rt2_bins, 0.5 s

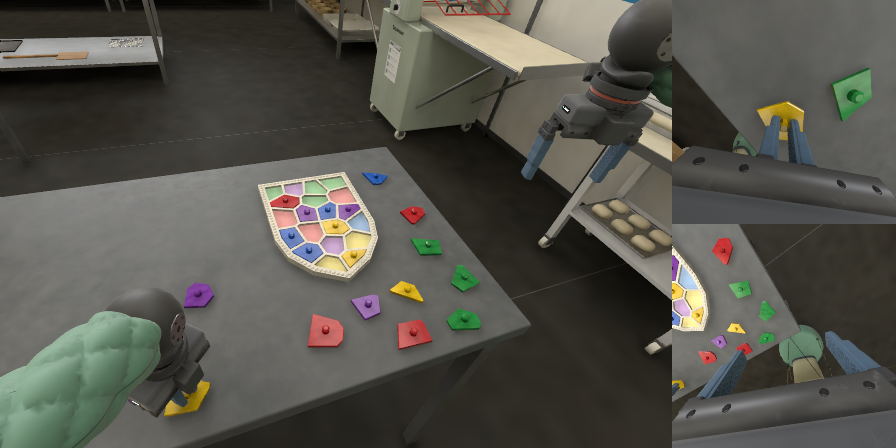R 638 69 307, 0 0 -100, 0 -100 0, 110. L 394 672 20, 0 0 -100, 91 -42 0, 13. Base. Camera 177 482 615, 72 -7 -69, -3 -100 8

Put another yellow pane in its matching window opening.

0 128 128 128 128 128 128 0 135 121 146 128 128 128 237 128 128 128
